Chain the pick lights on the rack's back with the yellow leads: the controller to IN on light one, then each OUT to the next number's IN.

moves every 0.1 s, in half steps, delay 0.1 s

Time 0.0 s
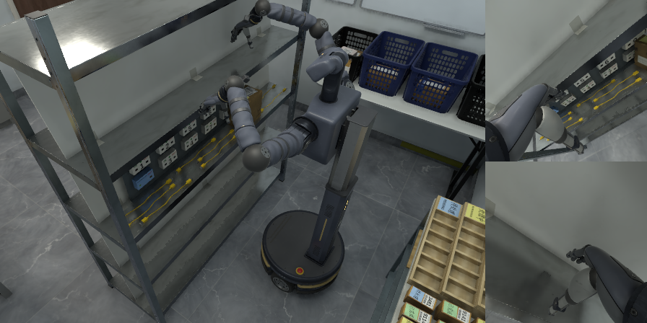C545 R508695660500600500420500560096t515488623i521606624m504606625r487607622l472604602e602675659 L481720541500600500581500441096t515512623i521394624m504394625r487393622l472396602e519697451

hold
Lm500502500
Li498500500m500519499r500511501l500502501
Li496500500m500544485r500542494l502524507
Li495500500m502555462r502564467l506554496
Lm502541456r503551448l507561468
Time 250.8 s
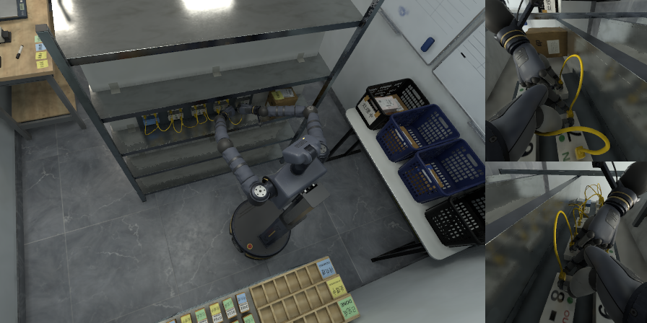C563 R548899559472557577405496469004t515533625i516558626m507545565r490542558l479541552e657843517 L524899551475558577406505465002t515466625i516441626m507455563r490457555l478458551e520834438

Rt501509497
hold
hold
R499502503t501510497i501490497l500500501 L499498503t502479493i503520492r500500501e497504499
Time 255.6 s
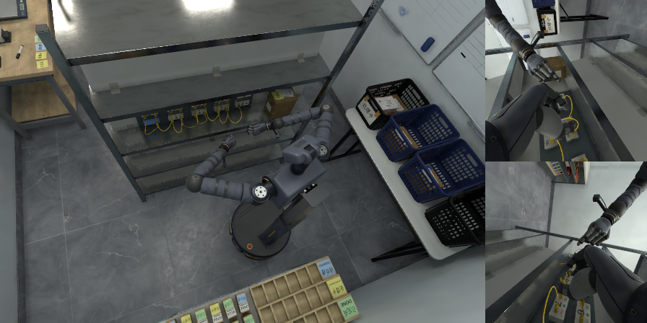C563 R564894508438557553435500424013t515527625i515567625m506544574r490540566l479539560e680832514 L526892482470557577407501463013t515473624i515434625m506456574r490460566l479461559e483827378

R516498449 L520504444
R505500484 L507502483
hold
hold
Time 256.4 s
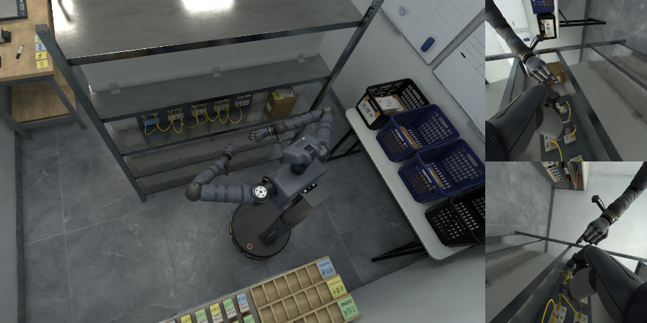C563 R567894499436557552437500422013t515527625i515567625m506544574r490540566l479539560e683835513 L530893472470557576407501463013t515473624i515434625m506456574r490460566l479461559e482829367

hold
hold
hold
hold
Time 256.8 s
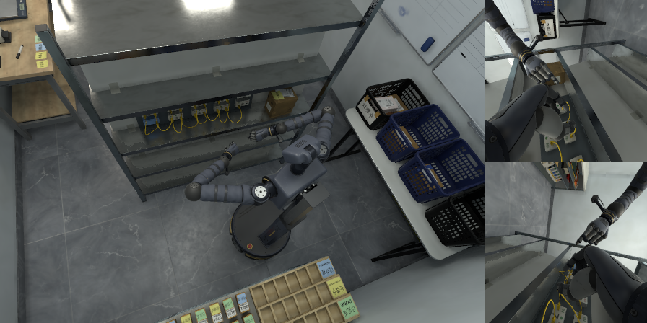C563 R567893499436557552437500422013t515527625i515567625m506544574r490540566l479539560e683835513 L530893472470558576407501463013t515473624i515434625m506456574r490460566l479461559e482829367

hold
Re509520495
Re516536492
Re513536491
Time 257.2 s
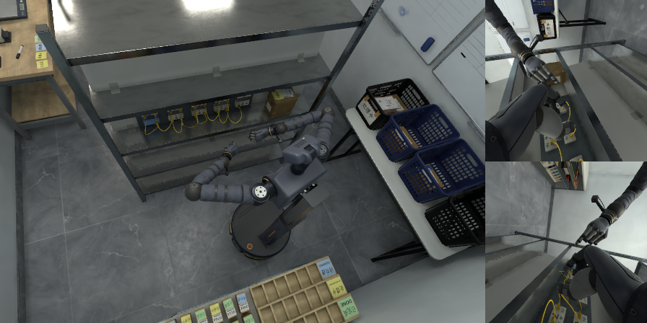C563 R567893499436557551437500422013t515527625i515567625m506544574r490540566l479539560e684837513 L530893472470558576407501463013t515473624i515434625m506456574r490460566l479461559e482829367

Re513534491
Re512536489
Re511540487
Re510544485
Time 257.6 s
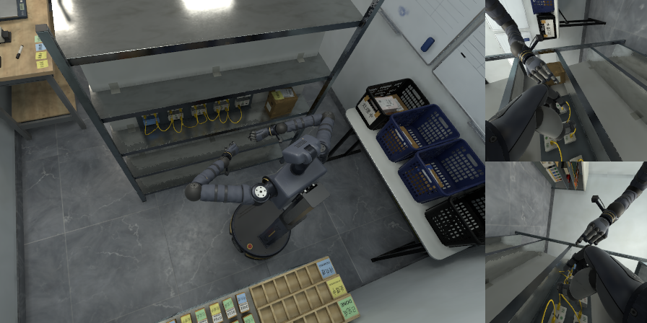C563 R567893499436557551437500422013t515527625i515567625m506544574r490540566l479539560e687845511 L530893472470558576407501463013t515473624i515434625m506456574r490460566l479461559e482829367

Re509546484
Re508546482
Re508548480
Re507552478
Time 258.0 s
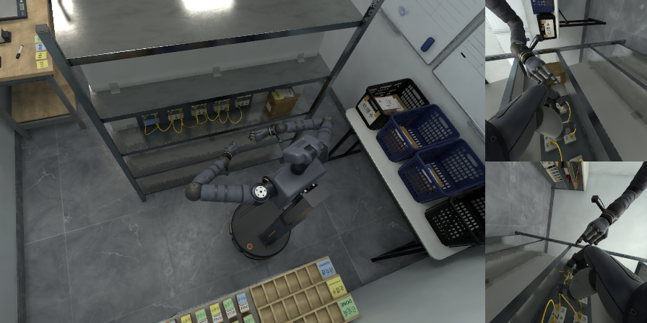C563 R567893499436557551437500422013t515527625i515567625m506544574r490540566l479539560e689857506 L530893472470558576407501463013t515473624i515434625m506456574r490460566l479461559e482829367

Re505556475
Re501558472
Re498560467
Re494566463
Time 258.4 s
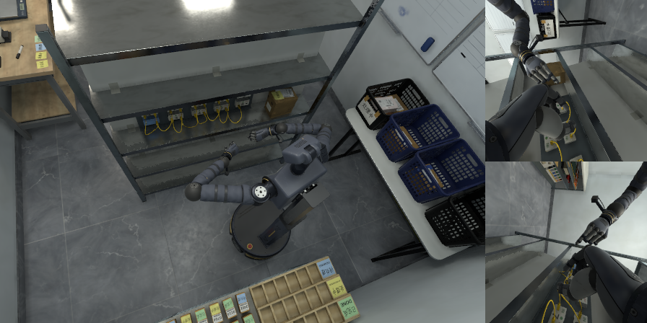C563 R567893499436557551437500422013t515527625i515567625m506544574r490540566l479539560e690870500 L530893472470558576407501463013t515473624i515434625m506456574r490460566l479461559e482829367

Re489570458
Re484572452
Re476574447
Re468576440
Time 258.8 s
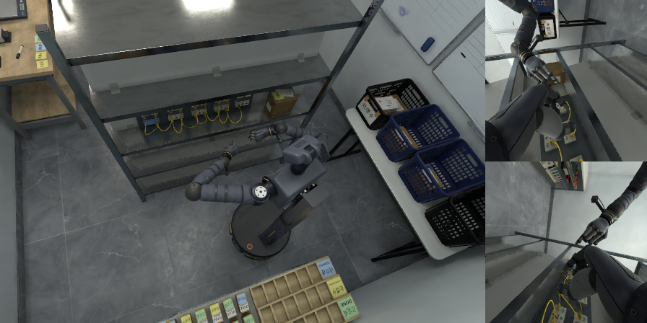C563 R567893499436557551437500422013t515527625i515567625m506544574r490540566l479539560e688881493 L530893472470558576407501463013t515473624i515434625m506456574r490460566l479461559e482829367

Re461576435
Re454568434
Re468542456
hold
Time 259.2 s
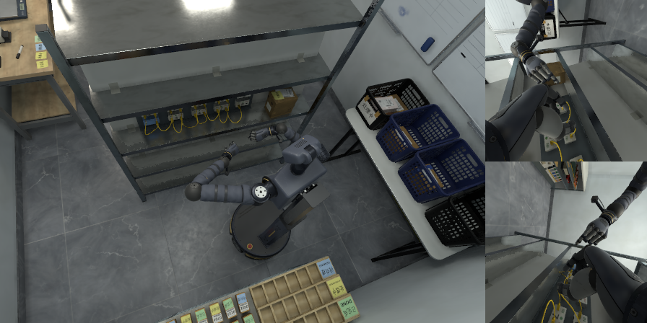C563 R567893499436557551437499422013t515527625i515567625m506544574r490540566l479539560e680897479 L530893472470558576407501463013t515473624i515434625m506456574r490460566l479461559e482829367

hold
hold
B500500503
B500500509
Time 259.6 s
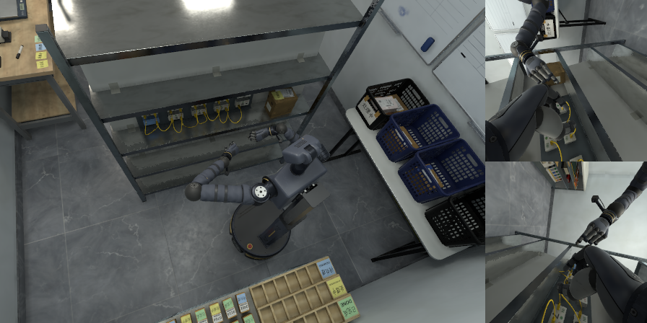C563 R567894499436557551437500422013t515527625i515567625m506544574r490540566l479539560e679899477 L530893472470558576407501463013t515473624i515434625m506456574r490460566l479461559e482829367

B500500518
B500500525
L499500498 B500500532
L499500498 B500500539
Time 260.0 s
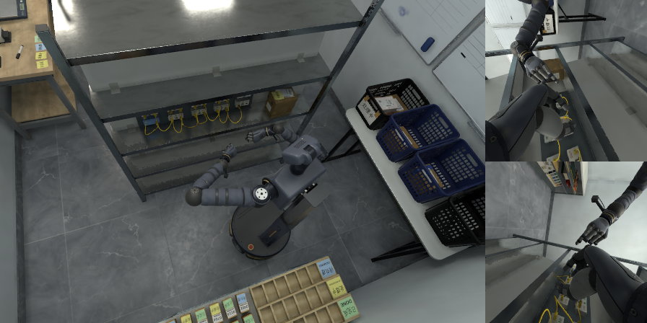C563 R559893495432557547443500418013t515527625i515567625m506544574r490540566l479539560e672899481 L524893465465558574410501456013t515473624i515434625m506456574r490460566l479461559e484829357

R499500498 L499500498 B500500546
B500500552
B500500557
R497498499 L499500498 B500500562
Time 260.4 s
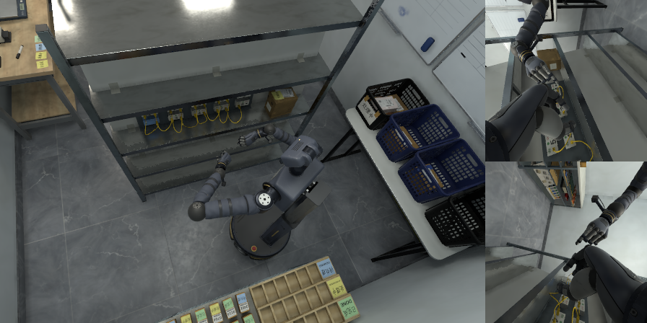C563 R545894485427557537454500411013t515527625i515567625m506544574r490540566l479539560e661899486 L515893451455558568417501445013t515473624i515434625m506456574r490460566l479461559e488829342

B500500567
B500500572
B500500575
B500500578
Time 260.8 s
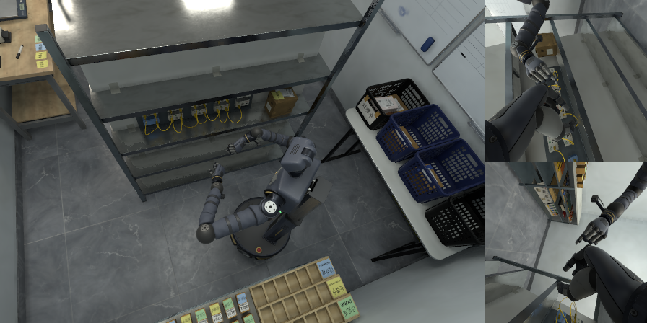C563 R524893465420557519477500403013t515527625i515567625m506544574r490540566l479539560e634899493 L502893424440558556432501427013t515473624i515434625m506456574r490460566l479461559e505829309

R502500499 B500500580
B500500581
B500500582
B500500583
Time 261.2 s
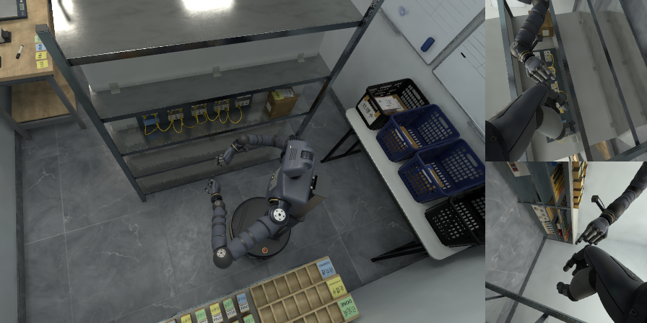C563 R510893442418557501499500400013t515527625i515567625m506544574r490540566l479539560e614899494 L497893398430558542450501414013t515473624i515434625m506456574r490460566l479461559e522829289

B500500582
B500500580
B500500578
B500500575
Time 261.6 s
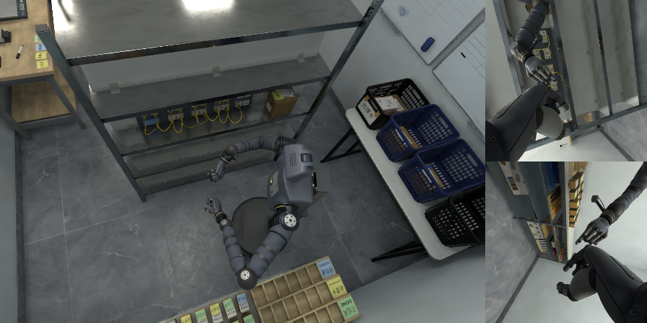C563 R499893409421557478526500404013t515527625i515567625m506544574r490540566l479539560e582899487 L500893363421558520475501403013t515473624i515434625m506456574r490460566l479461559e557829263

B500500572
B500500568
B500500563
B500500557
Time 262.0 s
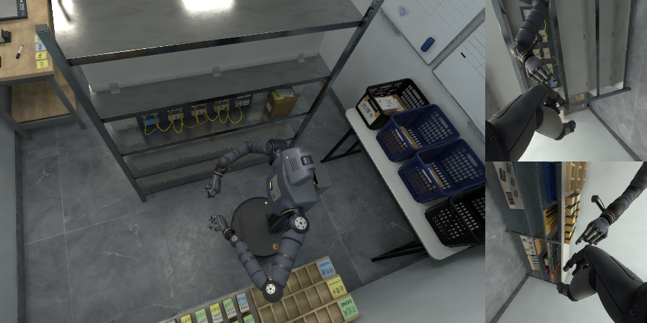C563 R497893383427557462546500411013t515527625i515567625m506544574r490540566l479539560e562899476 L507893338418558503496501400013t515473624i515434625m506456574r490460566l479461559e584829253

B500500552
B500500546
B500500539
R499500503 B500500532
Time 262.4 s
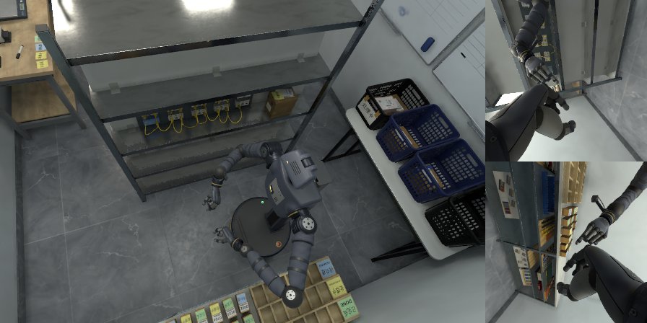C563 R499893365433557452558500419013t515527625i515567625m506544574r490540566l479539560e550899467 L516893323419558492511501401013t515473624i515434625m506456574r490460566l479461559e604829249

B500500525
L499498503 B500500517
R499500503 L497500504 B500500509
B499500503
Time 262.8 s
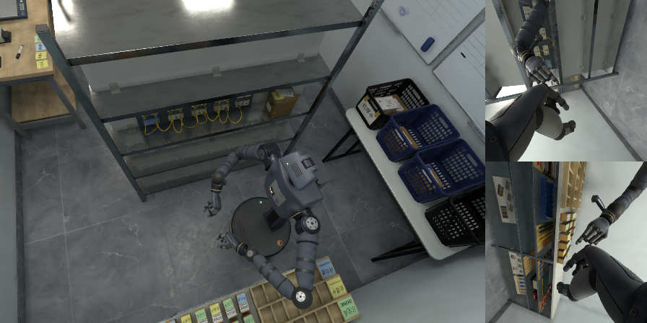C563 R501893359436557449563500422013t515527625i515567625m506544574r490540566l479539560e546899464 L519893317419557487516501401013t515473624i515434625m506456574r490460566l479461559e611829248

B494500500
B487500499
L505496502 B479500499
B471500500
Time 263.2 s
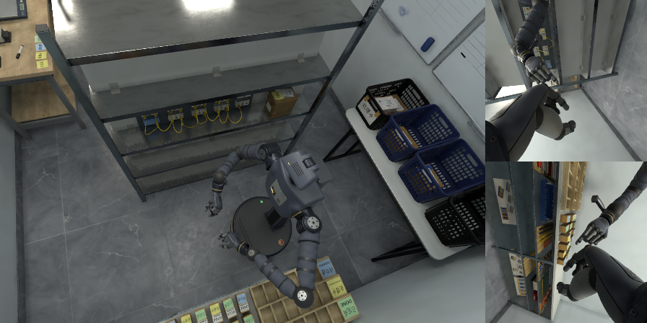C563 R503894360436557448563500422013t515527625i515567625m506544574r490540566l479539560e548899465 L522894318419558487516501401013t515473624i515434625m506456574r490460566l479461559e614829249

B464500500
B458500500
B451500500
B446500500
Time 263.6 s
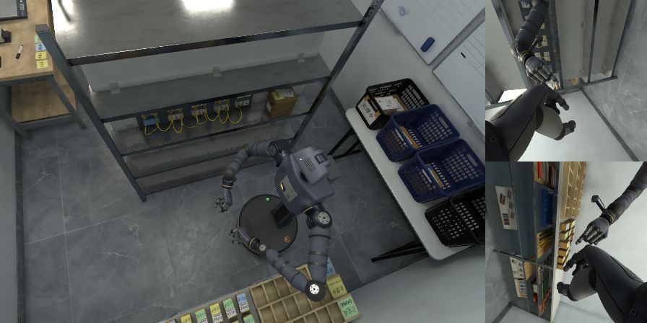C563 R519894367436557448563500422013t515527625i515567625m506544574r490540566l479539560e562899471 L538893326419558487516501401013t515473624i515434625m506456574r490460566l479461559e628829256

B441500499
B437500499
B434500500
B432500500
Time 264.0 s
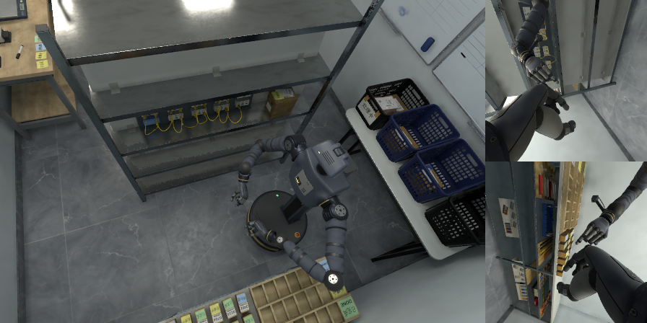C563 R547893380436557448563500422013t515527625i515567625m506544574r490540566l479539560e592899485 L566893338419558487516501401013t515473624i515434625m506456574r490460566l479461559e658829269

B431500500
B430500500
L500500500 B430500500
B431500499
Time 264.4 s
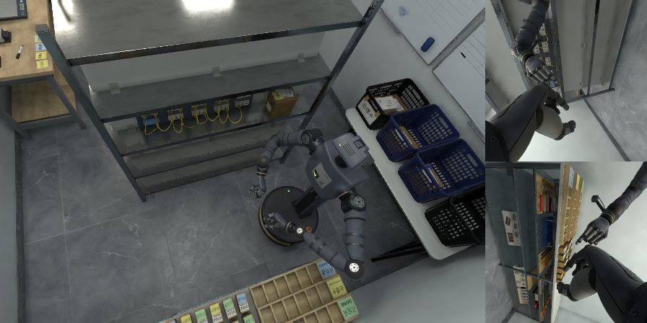C563 R572893391436557448563500422013t515527625i515567625m506544574r490540566l479539560e613899494 L591893349419558487516501401013t515473624i515434625m506456574r490460566l479461559e679829279

B434500499
B437500500
B441500500
B445500500
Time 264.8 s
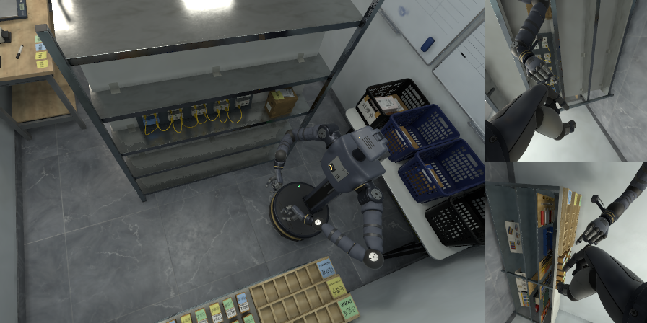C563 R601893405436557449563500422013t515527625i515567625m506544574r490540566l479539560e646899509 L620893363419557487516501401013t515473624i515434625m506456574r490460566l479461559e712829293

B450500500
B456500500
B463500499
B470500499
